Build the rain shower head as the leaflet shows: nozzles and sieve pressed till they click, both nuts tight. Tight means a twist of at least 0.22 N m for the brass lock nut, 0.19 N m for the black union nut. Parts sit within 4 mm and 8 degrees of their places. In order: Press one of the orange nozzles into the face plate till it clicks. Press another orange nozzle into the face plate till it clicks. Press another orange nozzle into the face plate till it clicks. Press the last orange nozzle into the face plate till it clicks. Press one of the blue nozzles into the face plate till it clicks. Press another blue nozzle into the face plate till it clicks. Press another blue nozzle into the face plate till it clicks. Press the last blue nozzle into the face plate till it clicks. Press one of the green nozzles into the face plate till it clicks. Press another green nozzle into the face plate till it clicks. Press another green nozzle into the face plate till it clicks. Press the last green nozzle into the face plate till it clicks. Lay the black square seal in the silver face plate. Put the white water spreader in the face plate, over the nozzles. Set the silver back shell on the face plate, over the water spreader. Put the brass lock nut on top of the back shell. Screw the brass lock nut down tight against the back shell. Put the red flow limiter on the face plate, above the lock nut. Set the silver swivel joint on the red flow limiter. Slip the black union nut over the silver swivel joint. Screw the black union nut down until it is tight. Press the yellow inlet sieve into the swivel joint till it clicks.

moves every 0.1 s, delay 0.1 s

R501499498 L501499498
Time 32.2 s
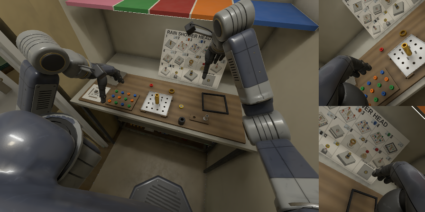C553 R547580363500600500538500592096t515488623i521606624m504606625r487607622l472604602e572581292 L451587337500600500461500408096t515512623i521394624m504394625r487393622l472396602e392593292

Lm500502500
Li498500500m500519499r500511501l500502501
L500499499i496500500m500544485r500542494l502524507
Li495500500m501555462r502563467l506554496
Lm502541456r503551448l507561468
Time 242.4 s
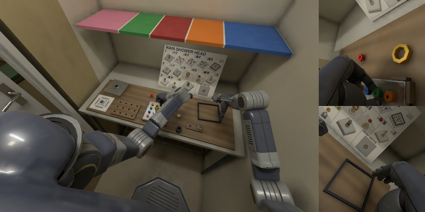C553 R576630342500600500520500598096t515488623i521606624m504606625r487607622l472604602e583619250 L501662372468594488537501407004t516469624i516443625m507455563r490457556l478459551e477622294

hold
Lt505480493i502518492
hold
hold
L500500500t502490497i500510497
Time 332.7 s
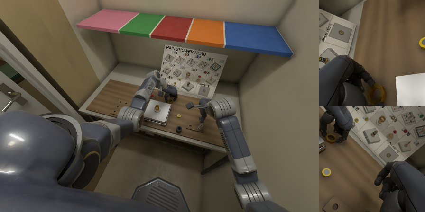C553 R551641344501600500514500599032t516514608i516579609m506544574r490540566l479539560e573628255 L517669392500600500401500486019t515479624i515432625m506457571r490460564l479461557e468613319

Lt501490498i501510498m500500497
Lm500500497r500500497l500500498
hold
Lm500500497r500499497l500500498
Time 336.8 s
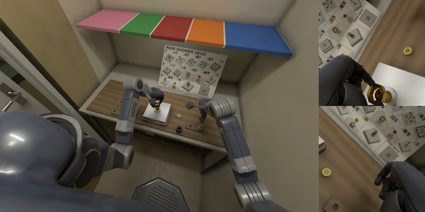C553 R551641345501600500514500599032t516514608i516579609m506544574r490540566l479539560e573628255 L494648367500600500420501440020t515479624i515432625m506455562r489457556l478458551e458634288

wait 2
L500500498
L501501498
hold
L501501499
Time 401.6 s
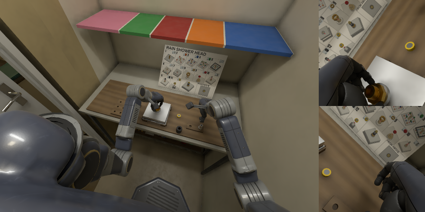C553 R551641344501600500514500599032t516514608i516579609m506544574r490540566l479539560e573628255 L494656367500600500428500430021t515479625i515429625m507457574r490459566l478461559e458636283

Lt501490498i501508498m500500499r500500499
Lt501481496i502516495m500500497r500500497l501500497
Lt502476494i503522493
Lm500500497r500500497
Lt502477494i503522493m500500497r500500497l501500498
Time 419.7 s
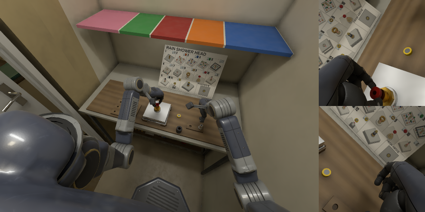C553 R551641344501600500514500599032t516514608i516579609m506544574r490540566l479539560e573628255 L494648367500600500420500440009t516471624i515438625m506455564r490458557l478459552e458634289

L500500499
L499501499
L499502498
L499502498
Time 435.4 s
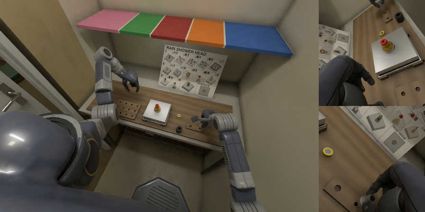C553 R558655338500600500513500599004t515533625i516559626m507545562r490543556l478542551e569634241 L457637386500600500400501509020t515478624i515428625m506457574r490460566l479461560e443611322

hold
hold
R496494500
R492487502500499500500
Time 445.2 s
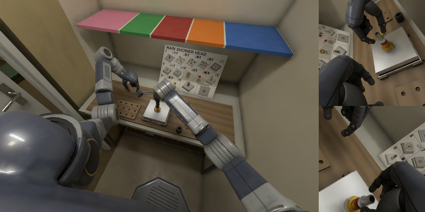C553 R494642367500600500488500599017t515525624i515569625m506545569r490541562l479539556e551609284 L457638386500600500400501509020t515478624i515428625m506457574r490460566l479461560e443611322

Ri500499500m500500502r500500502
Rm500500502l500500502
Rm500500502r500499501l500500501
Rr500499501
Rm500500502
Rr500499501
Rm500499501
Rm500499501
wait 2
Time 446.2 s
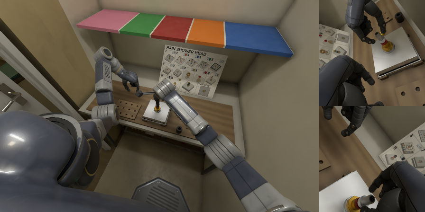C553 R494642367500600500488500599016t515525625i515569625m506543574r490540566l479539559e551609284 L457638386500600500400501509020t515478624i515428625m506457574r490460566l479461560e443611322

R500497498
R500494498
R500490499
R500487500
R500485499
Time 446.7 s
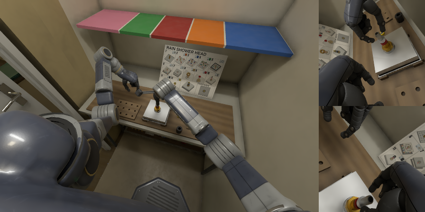C553 R494640367500600500488500599016t515525625i515569625m506543574r490540566l479539559e551608284 L457637386500600500400501509020t515478624i515428625m506457574r490460566l479461560e443611322

R500486498
R500491498
hold
hold
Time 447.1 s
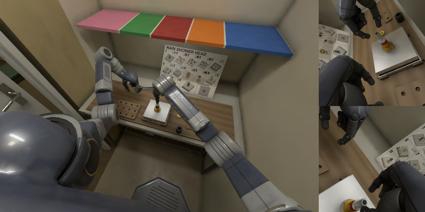C553 R494635367500600500488500599016t515525625i515569625m506543574r490540566l479539559e550606286 L457638386500600500400501509020t515478624i515428625m506457574r490460566l479461560e443611322

hold
R508500493t500492500i500508500
R516501486t500491500i500509500
R523502479500501499500
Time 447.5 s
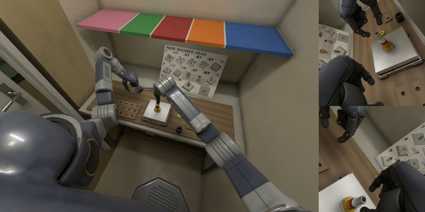C553 R496635365500600500488500599021t515522625i515572625m506543574r490540566l479539559e552607285 L457638386501600499400501509020t515478624i515428625m506457574r490460566l479461560e443611322

R527503474
R529502472500501500500
R530502470500501500500
R530502471500501500500
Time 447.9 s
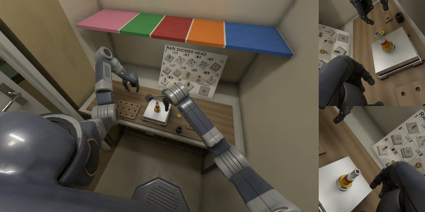C553 R508636355500600501489499599029t515517625i515577625m506543574r490540566l479539559e560616277 L457637386501600499400501509020t515478624i515428625m506457574r490460566l479461560e443611322

R529503474499501499500e517515477
R526507476499501499500
R522512478
R518521479
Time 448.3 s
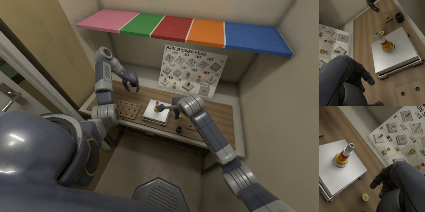C553 R520639344500600501491499600029t515516625i515577625m506543574r490540566l479539559e566624266 L457637386501600499400501509020t515478624i515428625m506457574r490460566l479461560e443611322

R515528481
R513530484
R512529487
R507526492500501500500
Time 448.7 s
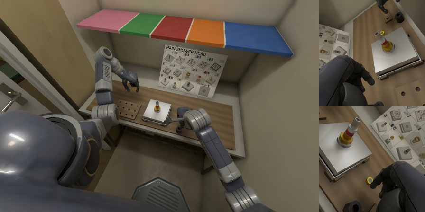C553 R526651337501600500491500600029t515516625i515577625m506543574r490540566l479539559e567631251 L457637386501600500400501509020t515478624i515428625m506457574r490460566l479461560e443611322

R502521496
R501511498
R501503499
hold
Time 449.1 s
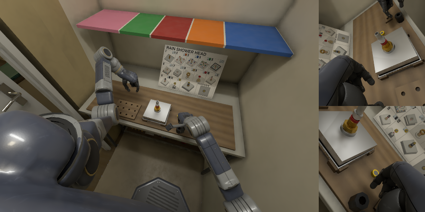C553 R527658335501600500491500600029t515516625i515577625m506543574r490540566l479539559e565634244 L457637386501600500400501509020t515478624i515428625m506457574r490460566l479461560e443611322

hold
R500502499t500502500
R499505499t500507499i500495500m500500499r500500499
R499508499t500502500i500498500m500501500r500501500
R499509499
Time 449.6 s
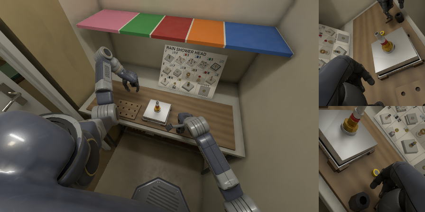C553 R527659335501600500491500600028t515517625i515577625m506543574r490540566l479539559e565634244 L457637386500600500400501509020t515478624i515428625m506457574r490460566l479461560e443611322

R499509498r500500501
R499507498
R500505499m500499500
R500503499
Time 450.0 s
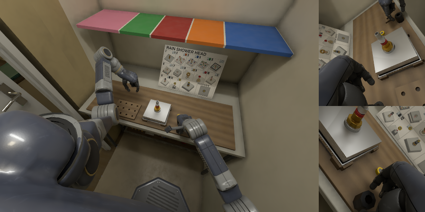C553 R526664335501600500491500600026t515519625i515575625m506544574r490540566l479539559e564635242 L457637386500600500400501509020t515478624i515428625m506457574r490460566l479461560e443611322

hold
hold
hold
Rt500506500i500495500
hold
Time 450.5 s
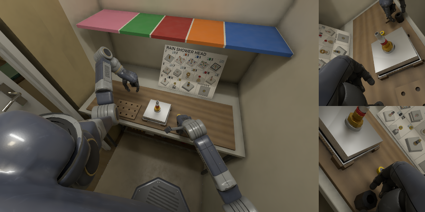C553 R526664335501600500491500600025t515519625i515575625m506543574r490540566l479539559e564635242 L457637386500600500400501509020t515478624i515428625m506457574r490460566l479461560e443611322

Rt500506500i500495500
Rt500505500i500495500
Rt500505500i500495500
Rt500502499i500498499
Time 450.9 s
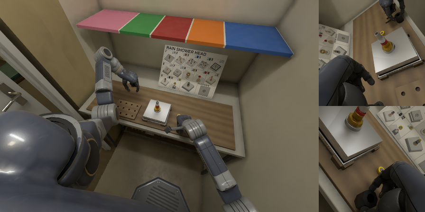C553 R526664335501600500491500600017t515525625i515570626m506543574r490540566l479539559e564635242 L457637386500600500400501509020t515478624i515428625m506457574r490460566l479461560e443611322

Rt500506498i500495498m500500499r500500499
Rt500510497i501490498m500500497r500500497l500500497
Rt501512497i502489498l501500497
Rm500500497r500500497
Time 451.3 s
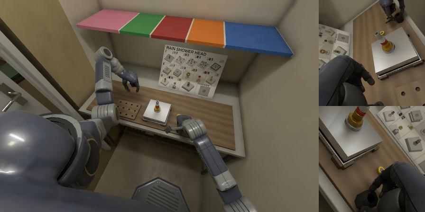C553 R526664335501600500491500600015t515526624i515569625m506543573r490540565l479539559e564635242 L457637386500600500400501509020t515478624i515428625m506457574r490460566l479461560e443611322

Ri501489497m500500497r500500497l501501498
Rm500500497l500500498
R500498499m500500497r500500497l500500498
R500492499m500500497r500500497l500500498
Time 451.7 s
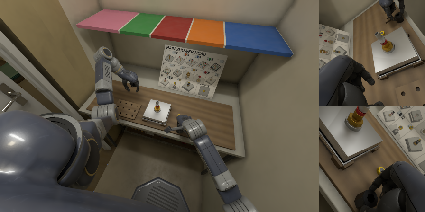C553 R526664335501600500491500600015t515526624i515569625m507543569r490540561l479540555e564635242 L457637386500600500400501509020t515478624i515428625m506457574r490460566l479461560e443611322

R500483500
R500476501m500500497r500501497l500501498
R499472502
R497471502e509491521
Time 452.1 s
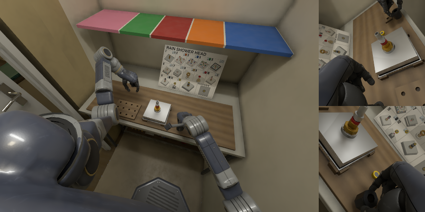C553 R526657336501600500491500600015t515526624i515569625m507543565r490541558l479540553e565634245 L457637386500600500400501509020t515478624i515428625m506457574r490460566l479461560e443611322

R495472503500499500500m500501498r500501499l500501499
R492474508500498500500
R487477512500497500500
R484480514499497500500m500501499r500501499
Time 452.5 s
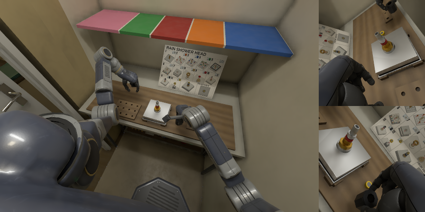C553 R523645339501600501489500599015t515526624i515569625m507544563r490542557l478541551e567630255 L457638386500600500400500509020t515478624i515428625m506457574r490460566l479461560e443611322

R483481516500497501500
R483481516500497501500
R484482516500496500500
R484482517501496500500
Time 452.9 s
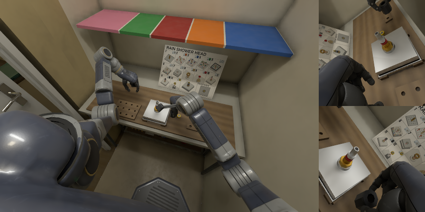C553 R515637347500600499485501599015t515526624i515569625m507545562r490542556l478542551e566623267 L457638386500600500400500509020t515478624i515428625m506457574r490460566l479461560e443611322

R483482517501497501500
R482483516500497501500
R481486515500497500500
R480491516
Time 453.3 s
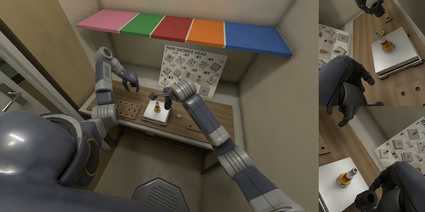C553 R507630355500600499479501598015t515526624i515569625m507545562r490542556l478542551e562615278 L457638386500600500400500509020t515478624i515428625m506457574r490460566l479461560e443611322

R478496518
R478500519
R479502518
R485505512
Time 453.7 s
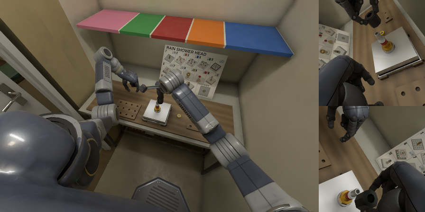C553 R497629363500600499479501598015t515526624i515569625m507545562r490542556l478542551e555608285 L457638386500600500400500509020t515478624i515428625m506457574r490460566l479461560e443611322

R493507506
R498505501
hold
hold
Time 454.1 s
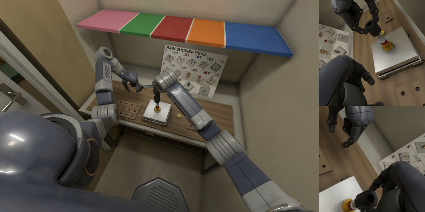C553 R494631366500600500479501598015t515526624i515569625m507545562r490542556l478542551e552605286 L457638386500600500400500509020t515478624i515428625m506457574r490460566l479461560e443611322

hold
R502500499501500500500
R502501499
R502501499502500500500
R502501499
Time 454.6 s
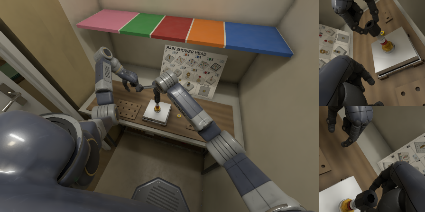C553 R494631366500600500479500598015t515526624i515569625m507545562r490542556l478542551e552606286 L457638386501600499400501509020t515478624i515428625m506457574r490460566l479461560e443611322

R502501498502500500500
R502501498
hold
hold
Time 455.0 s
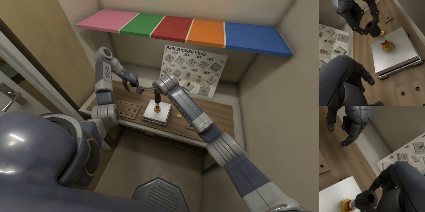C553 R495632366500600503479497598015t515526624i515569625m507545562r490542556l478542551e553607285 L457638386500600500400501509020t515478624i515428625m506457574r490460566l479461560e443611322

hold
R500500498
R500502498
R500504498t500511498i502489498r499501499
R501504499
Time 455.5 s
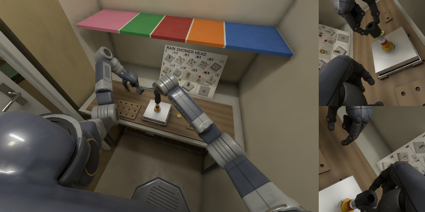C553 R495633366500600503479497598015t515526624i515569625m507545562r490542556l478542551e553608285 L457638386500600500400501509020t515478624i515428625m506457574r490460566l479461560e443611322

R501504499
R501504499
R501504499
R501504499
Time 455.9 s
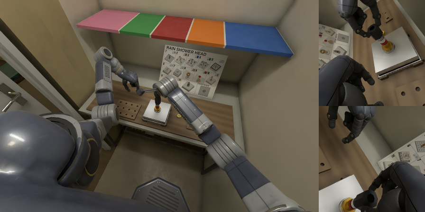C553 R495635366500600503479497598016t515526625i515569625m507545562r490543556l478542551e553608284 L457638386500600500400501509020t515478624i515428625m506457574r490460566l479461560e443611322

R501503499
R500503498
R500502498
R501502498
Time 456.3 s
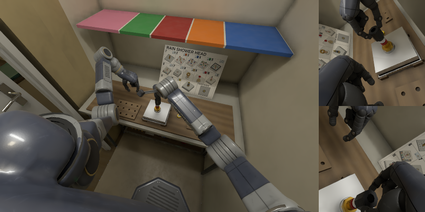C553 R495637366501600503479497598016t515526625i515569625m507545562r490543556l478542551e553609284 L457638386500600500400501509020t515478624i515428625m506457574r490460566l479461560e443611322

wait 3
R500499499
hold
R499499499
R498499499
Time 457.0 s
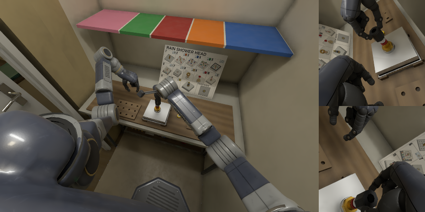C553 R495638366500600503479497598016t515526625i515569625m507545562r490543556l478542551e553609284 L457638386500600500400501509020t515478624i515428625m506457574r490460566l479461560e443611322

hold
R501500498
Rt502511497
R501500498
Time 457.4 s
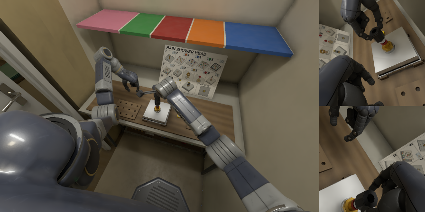C553 R494638367500600503479497598016t515526625i515569625m507545562r490543556l478542551e552609284 L457638386500600500400501509020t515478624i515428625m506457574r490460566l479461560e443611322

hold
hold
hold
R500500498
R500500497
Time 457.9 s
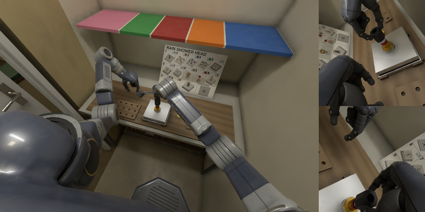C553 R495638366500600503479497598015t515527624i515569625m507545562r490543556l478542551e552609283 L457638386500600500400501509020t515478624i515428625m506457574r490460566l479461560e443611322

R499500497
R500500498
R500501499
R501502499
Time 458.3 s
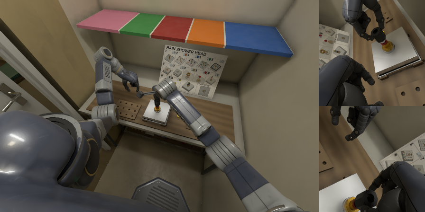C553 R494639366500600503479497598015t515527624i515569625m507545562r490543556l478542551e552610283 L457638386500600500400501509020t515478624i515428625m506457574r490460566l479461560e443611322

R501502499
R500501499
R499501499
R499501499e502498502
